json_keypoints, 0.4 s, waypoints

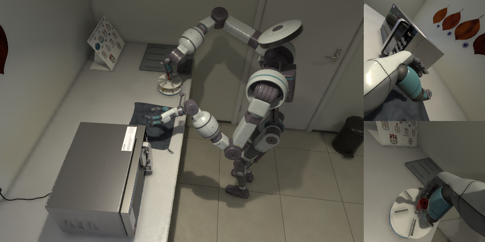R 729 8 141, 0 0 -100, 59 -81 0, 48, tips 19 22 153, 34 90 155, 8 91 155. L 648 481 191, 97 0 -26, 0 -100 0, 56, tips 21 -20 153, 34 -96 154, 9 -96 154. Base. Camera 40 1543 1439, 24 -64 -73, -93 -37 2
{"right": {"points": [729.0, 7.6, 261.2, 709.2, 35.2, 141.2, 749.6, -19.7, 141.2], "thumb": [19.4, 22.1, 152.9], "index": [34.1, 90.2, 154.6], "middle": [8.3, 91.1, 154.6]}, "left": {"points": [531.6, 480.5, 221.9, 647.6, 442.7, 190.9, 647.5, 518.7, 191.1], "thumb": [21.4, -19.7, 153.0], "index": [33.7, -96.3, 154.4], "middle": [9.2, -95.9, 154.4]}, "base": [0.0, 0.0, 0.000]}

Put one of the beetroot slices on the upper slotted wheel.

{"right": {"points": [730.0, 6.4, 268.2, 711.3, 32.5, 148.1, 749.4, -19.3, 148.2], "thumb": [21.4, 25.1, 153.0], "index": [33.8, 90.2, 154.6], "middle": [9.3, 90.1, 154.6]}, "left": {"points": [531.4, 480.8, 221.6, 647.3, 442.8, 190.5, 647.3, 519.0, 190.7], "thumb": [21.6, -20.3, 153.3], "index": [33.6, -96.6, 154.4], "middle": [9.3, -96.1, 154.5]}, "base": [0.0, -0.1, 0.000]}
